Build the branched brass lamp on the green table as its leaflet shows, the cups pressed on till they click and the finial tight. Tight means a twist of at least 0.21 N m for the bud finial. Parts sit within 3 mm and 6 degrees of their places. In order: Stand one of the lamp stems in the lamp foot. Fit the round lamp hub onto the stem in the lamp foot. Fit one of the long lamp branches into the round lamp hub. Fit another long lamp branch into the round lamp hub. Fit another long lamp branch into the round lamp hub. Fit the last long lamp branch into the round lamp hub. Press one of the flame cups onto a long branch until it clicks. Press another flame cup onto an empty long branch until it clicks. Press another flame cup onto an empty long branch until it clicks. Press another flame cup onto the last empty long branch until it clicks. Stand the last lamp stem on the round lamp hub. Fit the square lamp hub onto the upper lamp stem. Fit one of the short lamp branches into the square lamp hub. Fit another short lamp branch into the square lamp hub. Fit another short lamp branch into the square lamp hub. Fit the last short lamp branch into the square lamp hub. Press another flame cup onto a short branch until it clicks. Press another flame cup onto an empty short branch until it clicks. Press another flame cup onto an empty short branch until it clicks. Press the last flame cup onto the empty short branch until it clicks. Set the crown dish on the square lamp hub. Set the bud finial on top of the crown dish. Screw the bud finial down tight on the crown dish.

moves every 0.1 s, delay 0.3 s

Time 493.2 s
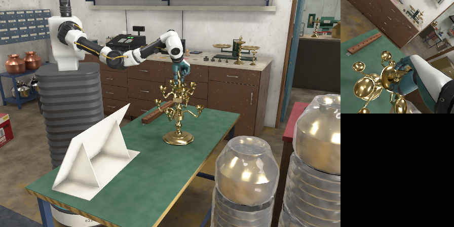C521 R510599619500600501536499593044t515517624i524576626m506576625r490540566l479539559e432571620

hold
Ri500493500
Rt500504500i500493500m501495500
Ri500493500m501495500
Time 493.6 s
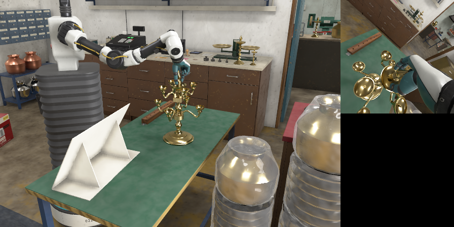C521 R510599619500600501536500593037t515520624i524572626m506573625r490540566l479539559e432571621

Rt500504500i500493499m500495500
Rt500504500i500498499m500495500
Rt500504500m500495500
Rt500504500m500495500
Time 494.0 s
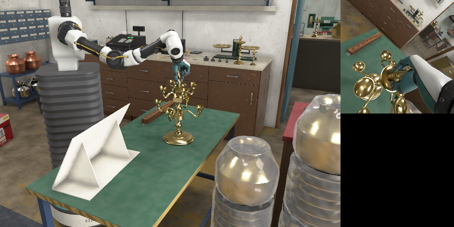C521 R510599619500600501536500593028t515524624i524566626m507568625r490540566l479539559e432571621

Rt500502499i499497499m500499499
Rt501506498i499494499m500497498r500500498l500500499
Rt501511497i499492498m499494497r500500497l500500497
hold
Rr500500497
Rm500494498r500500497l501501498
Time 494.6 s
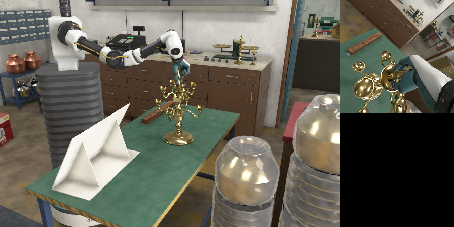C521 R510600619500600501536500593023t515527624i524565625m507565625r490540565l479539559e432571621

Rl501501498
R498498500499505500500r500500497l501501498
R498498500499515500500l500500498
R498498500500526500500r500501497l500500498
R498498500500535500500
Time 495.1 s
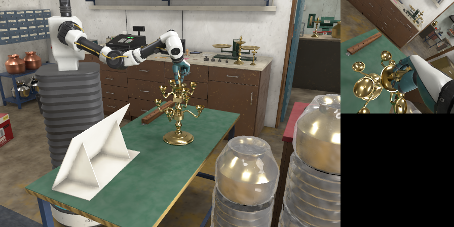C521 R510600619500600501536500593022t515528624i525565625m506565625r490540561l479540555e432571620

R498498500500543500500r500501498l500501498
R498498501500547499500
R498498501499551499500i498493498r499501498
R498498501499552500500
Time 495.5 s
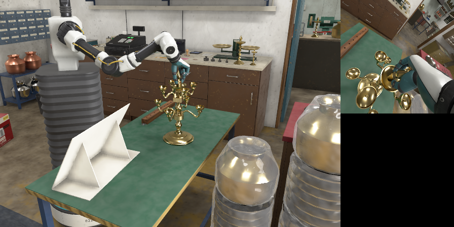C521 R510600619499600500571501570022t515528624i525565625m506565625r490541558l479540553e422583614

R499498501500551500500
R499498500500551500500
R499498500499551500500
R498498500499551500500
